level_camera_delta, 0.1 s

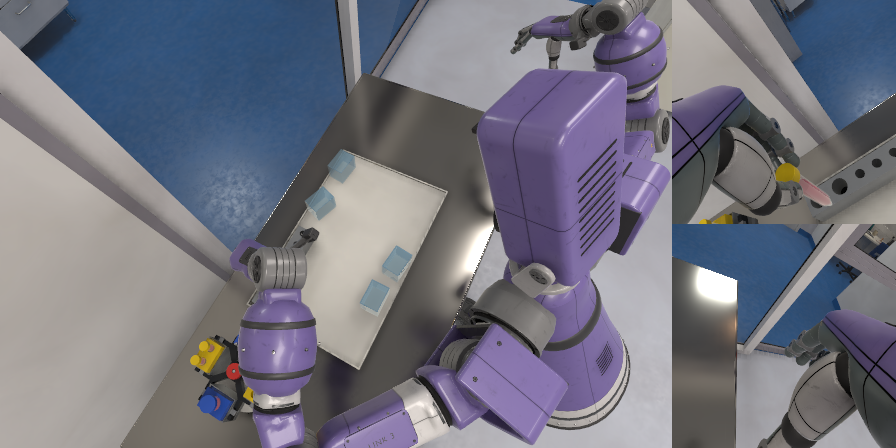R 410 747 748, 0 100 0, -56 0 83, 96, tips 15 -12 123, 21 106 124, 4 106 125, -12 107 122. L -226 745 243, 0 100 1, 85 0 -52, 13, tips 15 -31 124, 24 -58 126, 6 -59 125, -10 -42 56. Base. Camera 1030, -10 91 41, 99 11 0

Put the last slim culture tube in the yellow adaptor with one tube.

R500500500500500500500t500500500m500500500r500500500 L490477441499498500488t501486496i498509497m500506497r500501501
